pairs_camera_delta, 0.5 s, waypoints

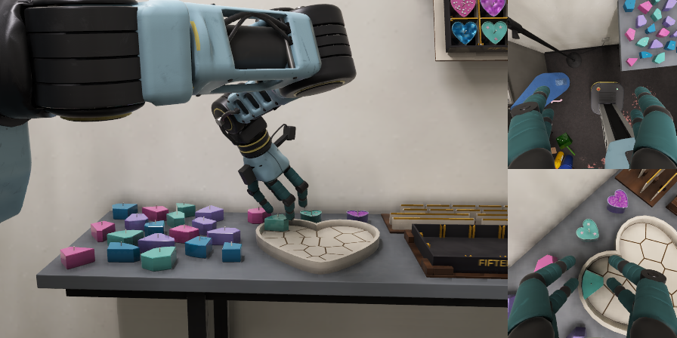R 58 67 1034, 39 77 50, 65 16 -75, 44, tips 19 -30 131, 19 30 131, -19 29 131, -19 -29 131. L -518 -182 769, 5 91 40, 98 3 -19, 112, tips 19 66 131, 19 -66 131, -19 -66 131, -19 66 131. Base. Camera 1197, -1 -98 -22

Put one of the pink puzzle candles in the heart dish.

R: position x=-58 y=-34 z=-19 rotation rx=+0.0 ry=-1.3 rz=-0.3 index index_x=+0 index_y=+0 index_z=+0 middle middle_x=+0 middle_y=+0 middle_z=+0 ring ring_x=+0 ring_y=+0 ring_z=+0 | L: position x=+0 y=+0 z=+0 | base forward=+0 left=+0 turn_left=+0.0
